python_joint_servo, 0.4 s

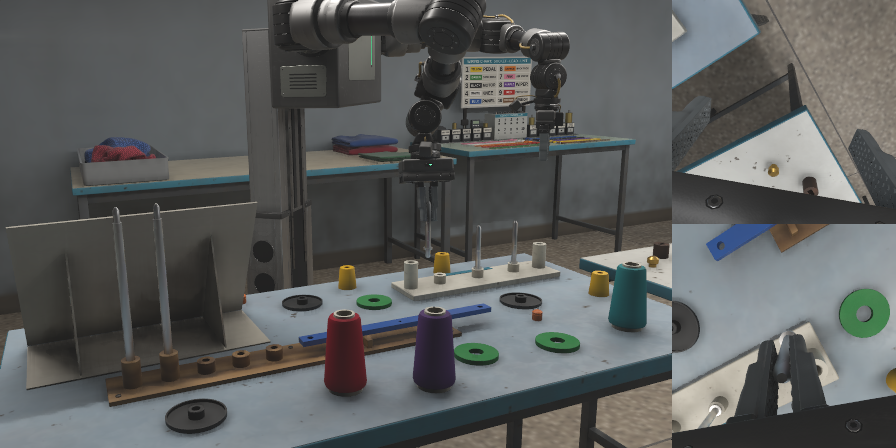R joints 91 22 -129 132 -75 -27 82, 366 -268 196, 12 -23 -97, -89 -45 0, 11. L joints 91 31 -102 85 -79 2 144, 573 264 272, 0 0 -100, 0 100 0, 110. Torso joints 877. Camera 649 -1589 485, -34 91 -22, 94 35 -2
right.servo_j([1.587, 0.391, -2.255, 2.303, -1.302, -0.472, 1.439])
right.gripper.move(0.011)
left.servo_j([1.593, 0.534, -1.784, 1.479, -1.372, 0.038, 2.518])
left.gripper.move(0.110)
torso.move(0.877)

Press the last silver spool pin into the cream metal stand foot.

right.servo_j([1.550, 0.130, -2.260, 2.198, -1.268, -0.468, 1.384])
right.gripper.move(0.000)
left.servo_j([1.587, 0.530, -1.786, 1.473, -1.367, 0.034, 2.516])
torso.move(0.881)
